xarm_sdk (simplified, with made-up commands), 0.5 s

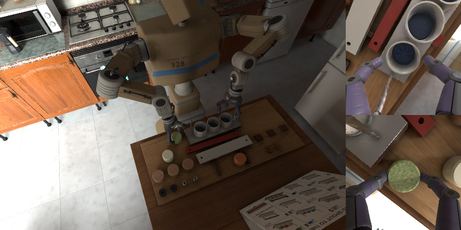R 387 -195 48, 16 14 -98, 65 -76 0, 51, tips 0 -34 146, 0 34 146. L 405 85 112, 12 -18 -98, -83 -56 0, 71, tips 0 44 146, 0 -44 147. Base. Camera 868 -324 963, -55 14 -82, 35 94 -7
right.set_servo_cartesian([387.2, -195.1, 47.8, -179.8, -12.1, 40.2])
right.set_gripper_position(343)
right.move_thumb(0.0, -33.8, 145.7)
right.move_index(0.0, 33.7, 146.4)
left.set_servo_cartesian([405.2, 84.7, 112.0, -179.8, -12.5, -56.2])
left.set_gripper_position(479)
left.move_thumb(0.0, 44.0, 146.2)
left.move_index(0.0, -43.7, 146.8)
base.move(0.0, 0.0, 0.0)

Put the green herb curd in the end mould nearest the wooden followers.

right.set_servo_cartesian([416.0, -189.6, 128.5, -180.2, -12.1, 43.4])
right.set_gripper_position(243)
right.move_thumb(0.0, -20.3, 142.7)
right.move_index(0.0, 13.2, 141.4)
left.set_servo_cartesian([458.6, 73.4, 135.1, -179.8, -18.1, -52.6])
left.set_gripper_position(482)
left.move_thumb(0.0, 45.0, 146.2)
left.move_index(0.0, -43.9, 146.9)
